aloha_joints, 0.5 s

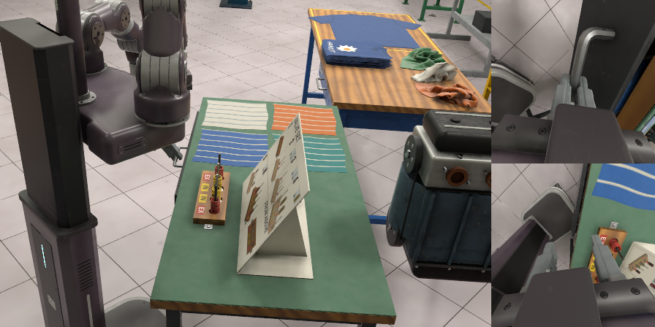R joints -49 21 40 95 0 24 -16, 297 80 1033, 0 1 -100, 90 -43 0, 52. L joints 29 89 27 66 109 36 -93, 428 248 739, 41 -41 -82, 58 -58 58, 12. Torso joints 869. Base. Camera -600 -1136 1732, 61 61 -51, 73 -68 6
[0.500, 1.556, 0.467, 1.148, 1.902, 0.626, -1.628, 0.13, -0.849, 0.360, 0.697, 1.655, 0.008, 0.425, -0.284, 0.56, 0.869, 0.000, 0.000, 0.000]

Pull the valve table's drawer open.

[0.667, 1.541, 0.490, 1.177, 1.788, 0.625, -1.695, 0.00, -0.851, 0.359, 0.697, 1.657, 0.007, 0.424, -0.281, 0.56, 0.869, 0.000, 0.000, 0.000]
